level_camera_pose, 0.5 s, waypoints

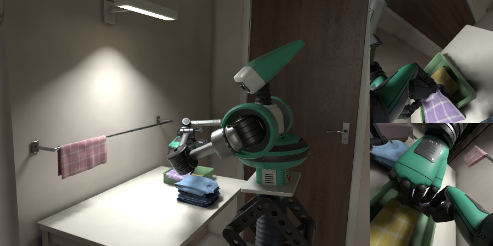R -27 480 1721, -2 100 -2, -47 -3 -88, 0, tips 19 50 119, 16 61 126, 4 52 124, -13 51 122, -27 52 109. L 44 479 1683, -17 97 15, -48 5 -88, 0, tips 12 -39 125, 20 -50 126, 2 -49 126, -13 -47 122, -28 -49 109. Base. Camera 1414, 0 15 99, 100 -1 0
R493620680498600498453497412000t500500500i500500500m500500500r500500500l500500500 L511620671483597515452505412000t500500500i500500500m500500500r500500500l500500500 B500500500

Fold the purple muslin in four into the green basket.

R500628691498600498453497412000t501523486i504475490m501493496 L518628682484597518453508412000t508458477i499523489m504512493l500499500
